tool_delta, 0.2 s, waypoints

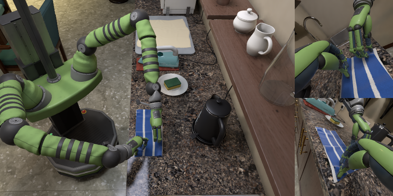R -36 968 496, 18 97 19, 66 -26 71, 28, tips 15 19 147, 23 62 144, 6 62 144. L 51 951 558, 5 95 -30, -17 30 94, 13, tips 15 -27 146, 23 -55 144, 6 -55 144. Camera 991, 1 76 65, 100 -1 0

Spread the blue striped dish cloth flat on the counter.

R500499501500500500502t500496499i500500500m500500500 L528527493498497490501t500500500i500501500m500500500
